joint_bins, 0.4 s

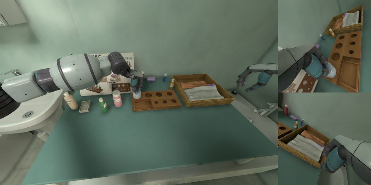R joints -19 80 60 107 81 -61 9, 616 -638 188, 5 0 -100, 100 0 5, 26, tips 22 35 153, 30 81 154, 6 82 155. L joints 112 33 -84 102 67 -58 27, 766 -46 96, 0 0 -100, -70 71 0, 12, tips 21 -38 153, 30 -73 155, 6 -68 154. Torso joints 370. Base. Head -6 41. Camera 239 -8 527, 75 -7 -66, -10 -100 0

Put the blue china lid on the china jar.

128 128 128 128 128 128 128 57 128 128 128 128 128 128 128 128 128 130 128 130 129 130 126 128 65 128 137 128 128 118 128 128 118 128 128 128 128 128 128 128
